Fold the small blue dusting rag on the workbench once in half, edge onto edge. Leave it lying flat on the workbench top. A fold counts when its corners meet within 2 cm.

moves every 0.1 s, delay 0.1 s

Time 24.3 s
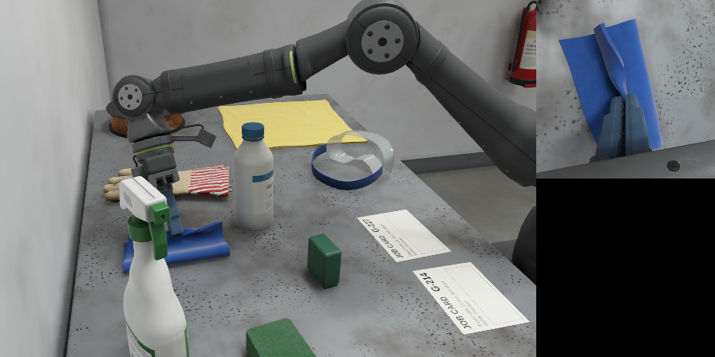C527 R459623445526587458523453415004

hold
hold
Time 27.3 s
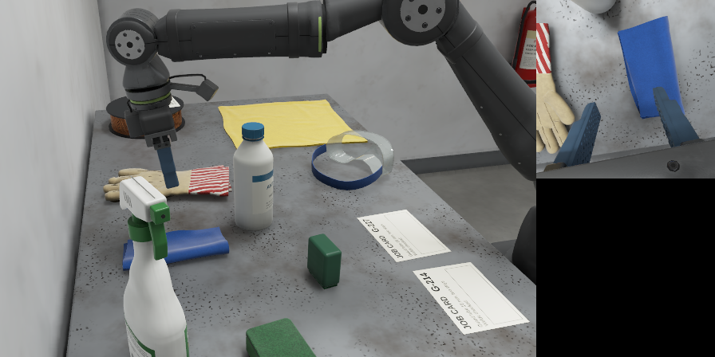C527 R457600454513599504526500403060

hold
hold
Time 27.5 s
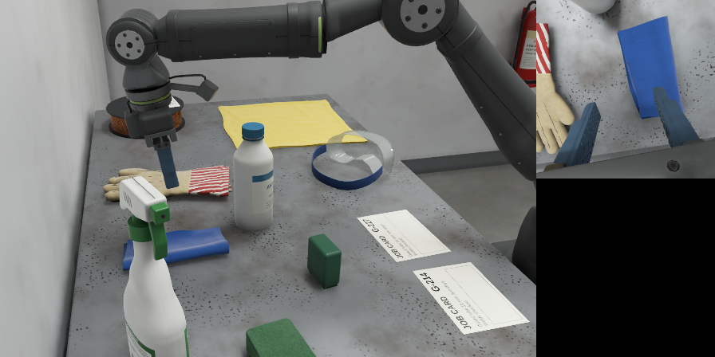C527 R457600454513599504526500403060

hold
hold
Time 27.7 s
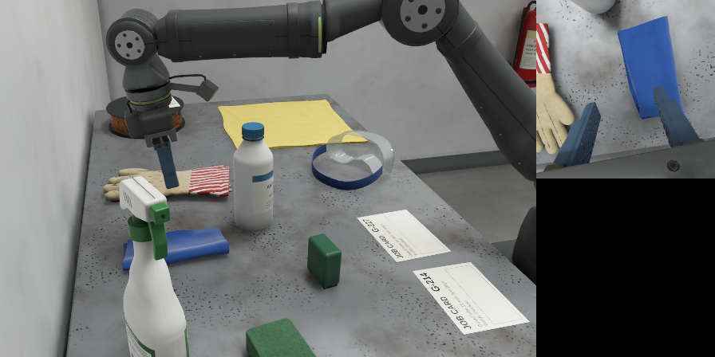C527 R457600454513599504526500403060

hold
hold
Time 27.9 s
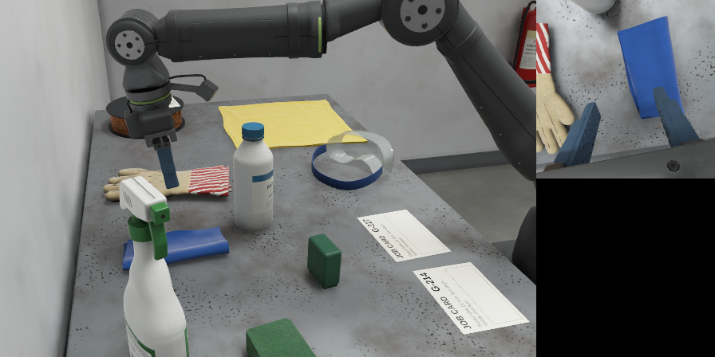C527 R457600454513599504526500403060

done
